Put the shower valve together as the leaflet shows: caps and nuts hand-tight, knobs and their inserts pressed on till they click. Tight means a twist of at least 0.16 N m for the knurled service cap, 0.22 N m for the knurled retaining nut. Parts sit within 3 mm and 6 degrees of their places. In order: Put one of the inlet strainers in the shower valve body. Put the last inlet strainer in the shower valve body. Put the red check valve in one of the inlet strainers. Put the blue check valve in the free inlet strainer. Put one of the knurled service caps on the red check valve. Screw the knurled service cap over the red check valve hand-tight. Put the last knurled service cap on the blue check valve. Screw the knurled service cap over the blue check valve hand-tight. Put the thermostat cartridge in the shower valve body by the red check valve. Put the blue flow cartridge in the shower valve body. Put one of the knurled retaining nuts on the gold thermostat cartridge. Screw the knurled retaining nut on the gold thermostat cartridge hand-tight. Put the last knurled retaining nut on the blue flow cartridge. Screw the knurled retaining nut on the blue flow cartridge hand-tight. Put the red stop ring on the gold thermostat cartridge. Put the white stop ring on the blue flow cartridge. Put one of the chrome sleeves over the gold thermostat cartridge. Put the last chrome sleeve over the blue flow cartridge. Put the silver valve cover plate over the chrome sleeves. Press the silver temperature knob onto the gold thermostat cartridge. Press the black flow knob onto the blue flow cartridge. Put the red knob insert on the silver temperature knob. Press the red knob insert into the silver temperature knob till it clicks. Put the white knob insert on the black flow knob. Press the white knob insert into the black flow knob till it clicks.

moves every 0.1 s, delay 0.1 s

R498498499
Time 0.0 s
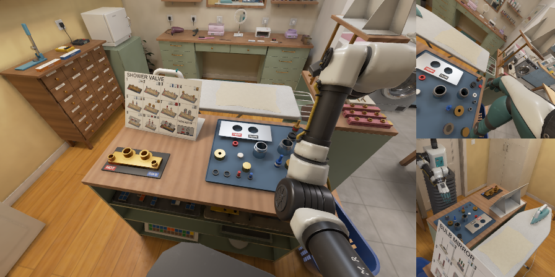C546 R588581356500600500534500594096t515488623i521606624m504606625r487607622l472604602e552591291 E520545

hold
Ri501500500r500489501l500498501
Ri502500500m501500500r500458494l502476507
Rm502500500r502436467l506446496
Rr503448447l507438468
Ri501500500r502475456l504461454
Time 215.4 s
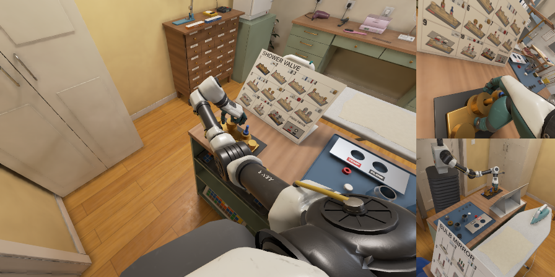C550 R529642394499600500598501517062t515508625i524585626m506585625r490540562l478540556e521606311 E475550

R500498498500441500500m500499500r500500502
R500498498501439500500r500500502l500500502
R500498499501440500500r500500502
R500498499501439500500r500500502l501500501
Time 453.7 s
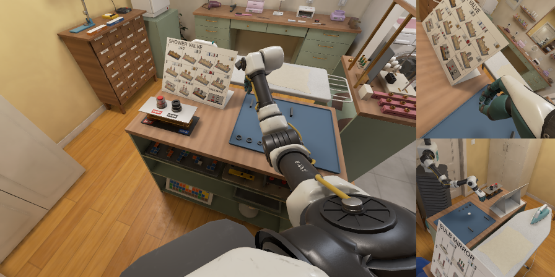C550 R548616420500600500491500600003t515538625i523556626m506556625r490540566l479539560e555596320 E475550

B499500458
B499500470
B499499482
hold
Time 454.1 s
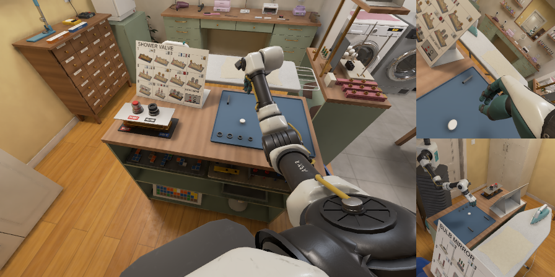C550 R548616420500600500491500600003t515538625i523556626m506556625r490540566l479539560e553596321 E475550

hold
hold
hold
hold
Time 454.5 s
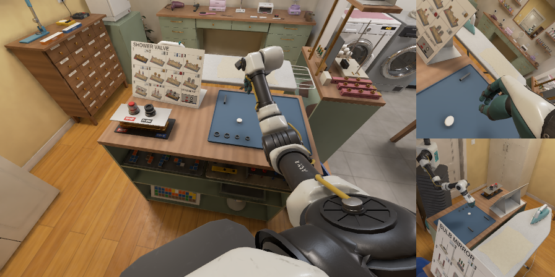C550 R548616420500600500491500600003t515538625i523556626m506556625r490540566l479539560e553596321 E475550

hold
hold
R496498490t500492500i500507500m500508500
R492499480500499500500t500480500i500517500m500520500
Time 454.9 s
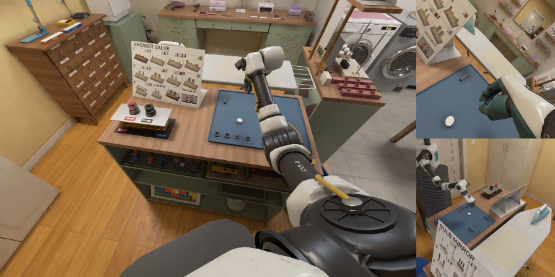C550 R548616419500600500492500600006t515536625i523557626m506557625r490540566l479539560e553597321 E475550

R488503471m500517500
R487508469500499500500i500514500m500513500
R489520476
R493532485m500502500
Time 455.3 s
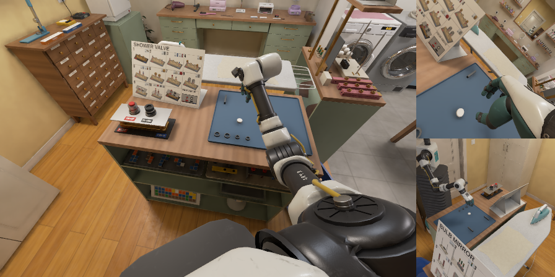C550 R543620409500600501490499600042t515518625i523575626m506576625r490540566l479539560e557605313 E475550

R497540494
R499540498
R499539499
R499536498
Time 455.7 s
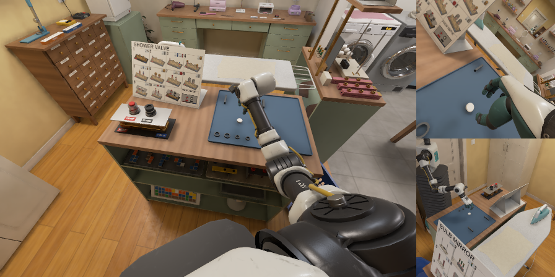C550 R542636408500600500490500600044t515518625i523576626m506576625r490540566l479539560e557610308 E475550

R500529498
R500520498
R499510499
R499504499
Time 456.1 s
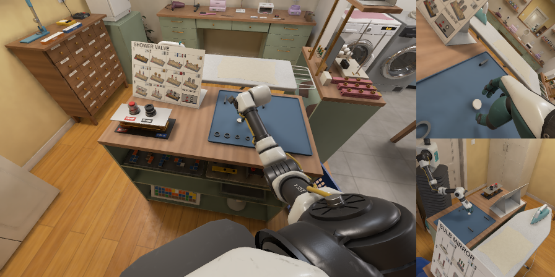C550 R543646408500600500490500600044t515518625i523576626m506576625r490540566l479539560e556612306 E475550

hold
hold
hold
R499507500
R498515502
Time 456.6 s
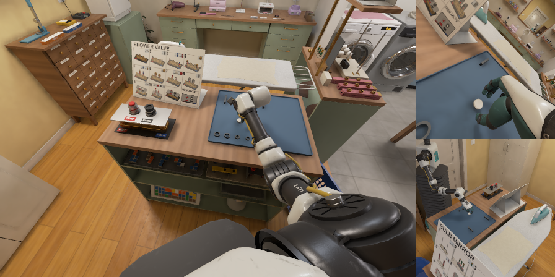C550 R543647408500600500490500600044t515518625i523576626m506576625r490540566l479539560e555613306 E475550

R498518501
R499513500
R499507499
hold
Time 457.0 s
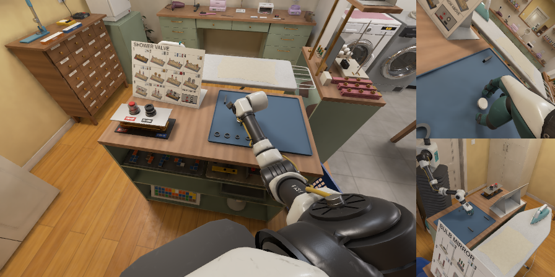C550 R542653409500600500490500600044t515518625i523576626m506576625r490540566l479539560e554613305 E475550

hold
Rt500507500i500494500m500495500
hold
Rt500507500i500494500m500495500
Rt500506500i500494500m500495500
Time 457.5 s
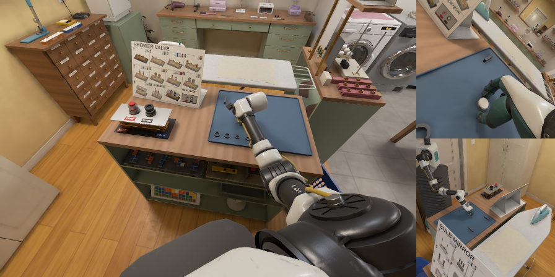C550 R542653409500600500490500600032t515524625i523571626m506572625r490540566l479539560e553613305 E475550

Rt500505500i500494500m500495500
Rt500505500i500494500m500495500
Rt500505500i500494500m500495500
Rt500500499i500499500m500495500
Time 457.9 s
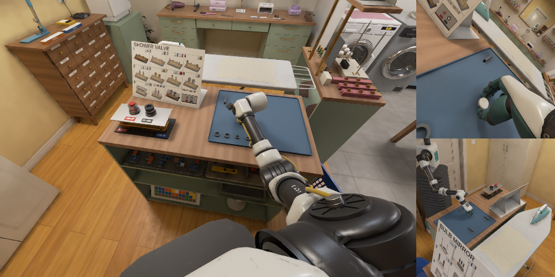C550 R542653409500600500490500600023t515528625i523566626m506567626r490540566l479539560e553613305 E475550

Rt500505498i500496499m500498499
Rt501512497i499494498m500496498r500500498l500500498
Rt502519495i499492497m500494497r500500497l500500497
Rt501515496i499493498m500495498
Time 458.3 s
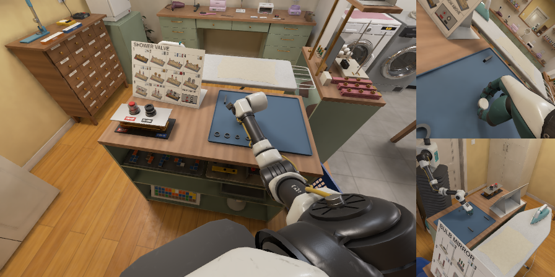C550 R542653409500600500490500600021t515528624i524564626m506565625r490540565l479539559e553613305 E475550

Rr500500497l501500497
Rm500494498r500500497
Ri499492498l501501498
Rr500500497l500500498
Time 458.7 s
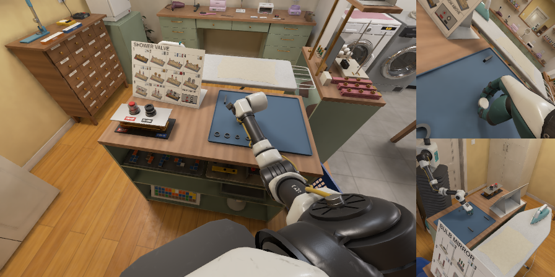C550 R542653409500600500490500600021t515530624i524565626m506566625r490540561l479539555e553613305 E475550

hold
Rt502513496r500501497l500500498
R500492498
R500483498
R500471499r499501498l500501499
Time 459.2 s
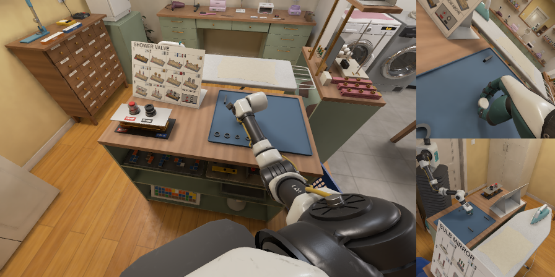C550 R542652409500600500490500600021t515529624i524565626m507566625r491541558l479540553e554613305 E475550

R499459499
R499450499t501514496i498491497m499493497l500501499
R500446499r500501499l500501499
R499448499t502516495
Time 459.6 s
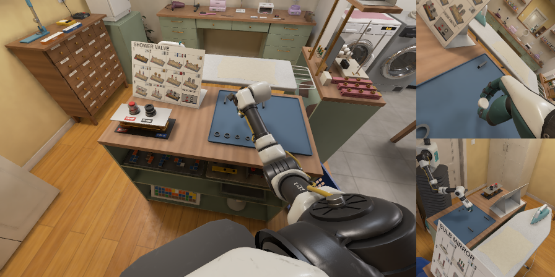C550 R542634409500600500490500600020t515529624i524564625m506565625r490542556l478541551e556610309 E475550

R499449499t502517495r500502499
R499458499t502518495i499490497m500493497
R500469499
R500480499
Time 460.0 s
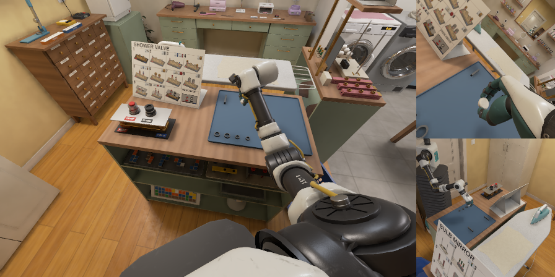C550 R542619409500600500490500600020t515529624i524564625m506565625r490543556l478541551e556605314 E475550

hold
hold
R499498498
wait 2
B501500507
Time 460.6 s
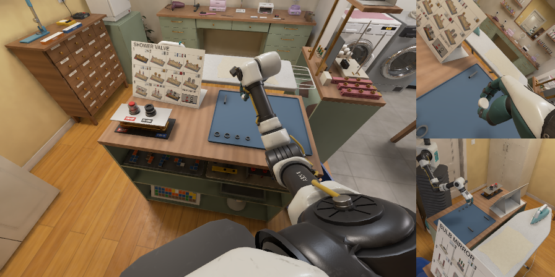C550 R542616409500600500490500600020t515529624i524564625m506565625r490543556l478541551e556604314 E475550

B502501521
B503502535
B504503548
B505503559
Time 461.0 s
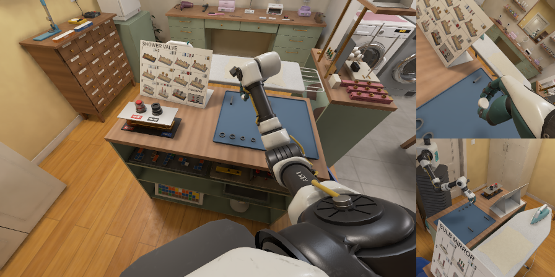C550 R542616409500600500490500600020t515529624i524564625m506565625r490543556l478541551e554604316 E475550

B506503566
R500498499 B507503571
B507504573
B507504572
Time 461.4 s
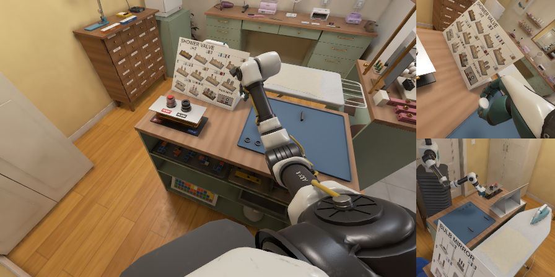C550 R542616409500600500490500600020t515530624i524564625m506565625r490543556l478541551e553604316 E475550

B506504568
B505503560
B504503550
B504502539
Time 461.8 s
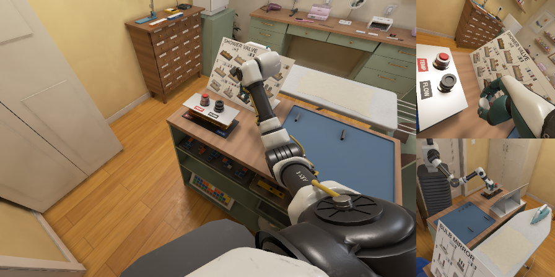C550 R542615409500600500490500600020t515530624i524564625m506565625r490543556l478541551e557604314 E475550

B502501523
hold
hold
hold
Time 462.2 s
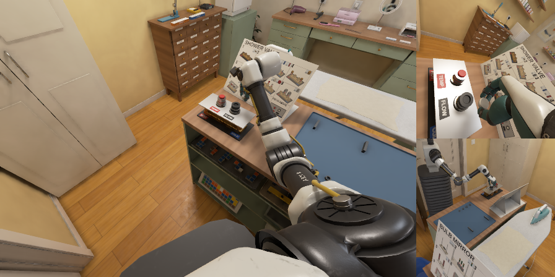C550 R543616409500600500490500600020t515530624i524564625m506565625r490543556l478541551e557604314 E475550

hold
hold
hold
hold
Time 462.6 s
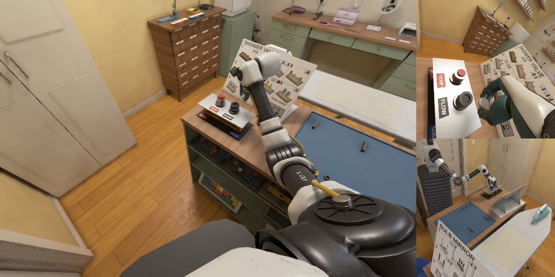C550 R542616409500600500490500600020t515530624i524564625m506565625r490543556l478541551e556604315 E475550

hold
R498498499
R491498500
R483499502
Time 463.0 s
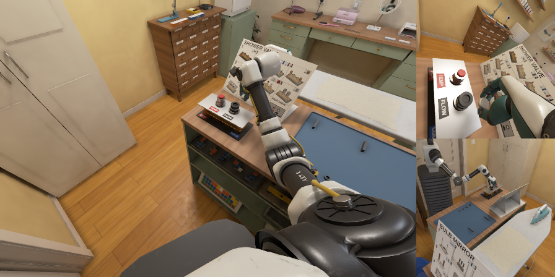C550 R541616409500600500490500600020t515530624i524564625m506565625r490543556l478541551e555604315 E475550

R478502504500501500500
R477505504
R484508502
R492510500
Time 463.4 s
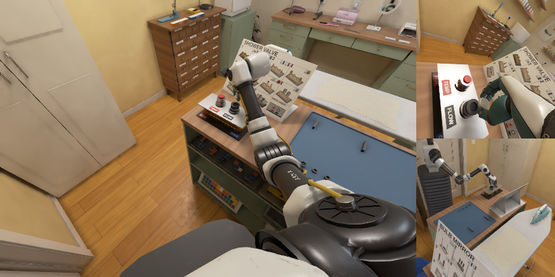C550 R533618411500600500491500600020t515530624i524564625m506565625r490543556l478541551e547604316 E475550

R499508499
R499504499
R499501499
R499500498
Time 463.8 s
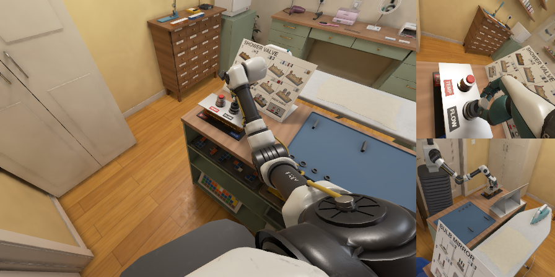C550 R533621411500600500491500600020t515530624i524564625m506565625r490543556l478541551e546605315 E475550

hold
hold
hold
R500502495
R500506492500500501500
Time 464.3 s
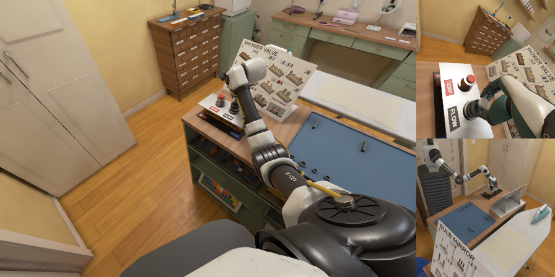C550 R533621411500600500491500600020t515530624i524564625m506565625r490543556l478541551e547606314 E475550

R500508493
R500507496
Rt501517495i498489497
R499501499
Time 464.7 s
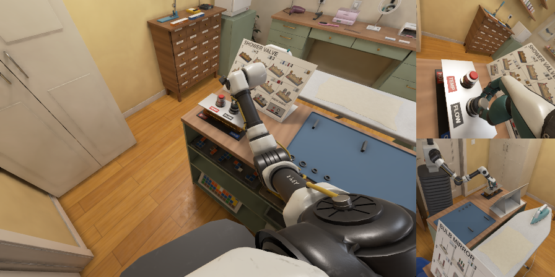C550 R533625409499600500491500600020t515530624i524564625m506565625r490543556l478541551e548608312 E475550

hold
hold
Rt501513497i499492498m500495499
Rt500504499i500497499m500498499
Rt500499500i500501500m500501500
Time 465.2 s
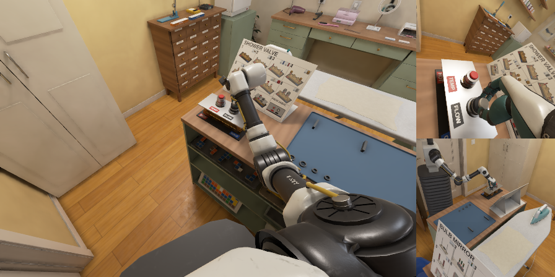C550 R533625409499600500491500600020t515529624i524564626m506565625r490543556l478541551e548608313 E475550

R499498498t500497500i500503500m500503500
R500493498t500495500i500505500m500505500
R500487499t501493500i500508500m500508500r500498504l500500503
R500483500m500506500r500499503l500499503
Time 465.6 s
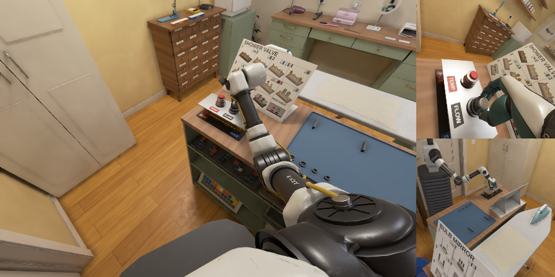C550 R533624409499600500491500600028t514525625i524568625m506569625r490543556l478541551e548607313 E475550

R500484499500500499500t500497500i500503500m500502500r500498507l501498506
R500490498r500499504
Rr500500504l500500503
Rr500500502l500500502
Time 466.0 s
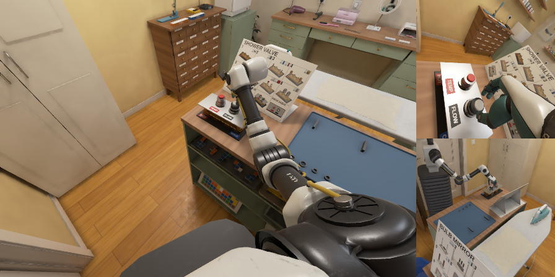C550 R533619409500600500491500600037t515521625i524573626m506573625r490541562l479539557e548606314 E475550

Rt500506500i500494500m500496500r500499504l500500502
Rr500499503
Ri500494500m500496500
Rt500505500i500494500m500496500
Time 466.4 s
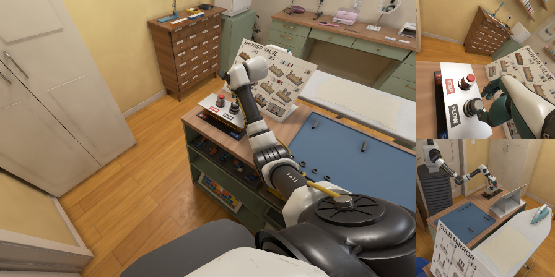C550 R533619409500600500491500600027t515526625i524567626m506569625r490540566l478539559e548606314 E475550

Rt500505500i500494500m500496500
Rt500505500i500494500m501496500
Rt500505500i500494500m501496500
Rt500505500i500494500m500496500
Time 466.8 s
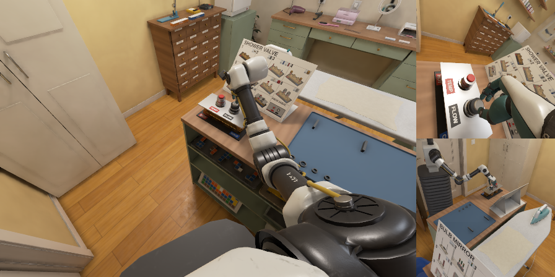C550 R533619409500600500491500600015t515532625i524560626m507564625r490540566l478539559e548606314 E475550

Rt500505500m500495500
Rt500505500m500495500
Rm500495500
Rt500502499m500499500
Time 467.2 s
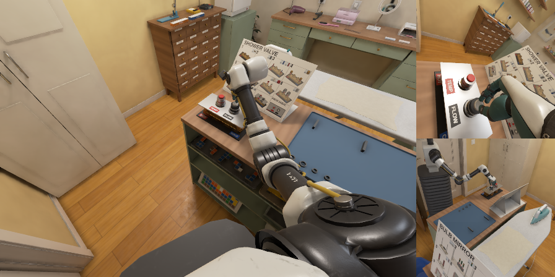C550 R533619409500600500491500600005t515537625i524555626m507558625r490540566l478539559e548606314 E475550

Rm500498500
R500501499
R500504499m500498500
R499506499t500500501
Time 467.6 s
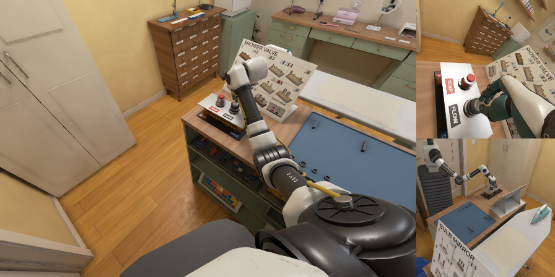C550 R534621409500600500491500600003t515538624i524555626m506556625r490540566l478539559e548606314 E475550

R499506499
R499506498
R500505498
R500504498
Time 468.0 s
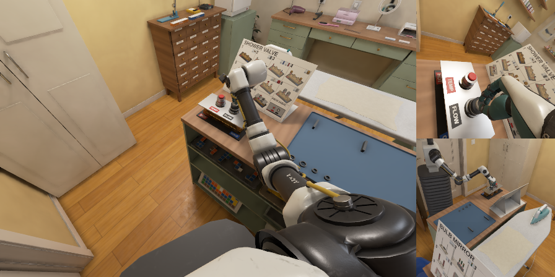C550 R533623410500600500491500600002t515538625i524555626m506556625r490540566l478539559e548607313 E475550

Ri500501500
hold
hold
R500494497
R498484496i500501500
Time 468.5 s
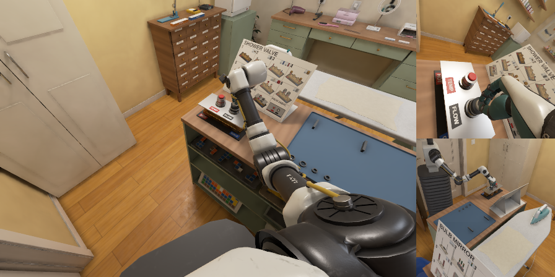C550 R533623410500600501491499600003t515538625i524555625m506556625r490540566l478539559e548607314 E475550

R493472491
R486467484t500494500i500505500m500505500
R480468476t500482500i499515500m500517500
R476473472t500471499i500528500m500526500
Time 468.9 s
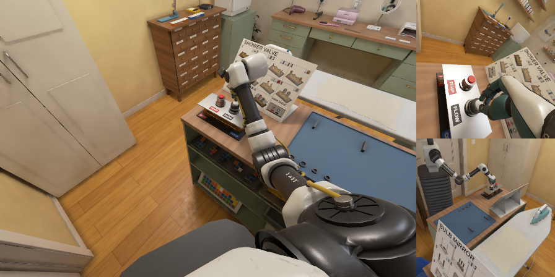C550 R530613405500600500491500600008t515535625i524558625m506558625r490540566l478539559e545606314 E475550

R475475470t500465500i500530501m500529501
R475477470i500526500m500524501
R475477471500500500500m500516500
R476478473t500496499i500506499
